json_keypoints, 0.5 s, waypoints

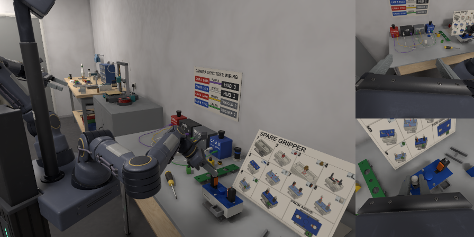R 351 -548 1008, 41 -59 -69, -82 -57 0, 20. L 249 340 1284, 69 -58 -43, -66 -75 -5, 110. Base. Camera -412 -908 1497, 78 55 -30, 58 -81 0
{"right": {"points": [301.2, -477.0, 1090.5, 367.4, -536.9, 1007.8, 334.5, -559.7, 1007.7]}, "left": {"points": [166.3, 409.2, 1336.4, 206.7, 291.3, 1280.7, 292.2, 388.9, 1287.9]}, "base": [0.0, 0.0, 0.000]}

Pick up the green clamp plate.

{"right": {"points": [301.0, -477.0, 1090.1, 372.5, -533.1, 1007.5, 329.2, -563.2, 1007.3]}, "left": {"points": [166.3, 409.2, 1336.4, 206.6, 291.3, 1280.8, 292.2, 389.0, 1287.8]}, "base": [-0.1, -0.1, 0.000]}
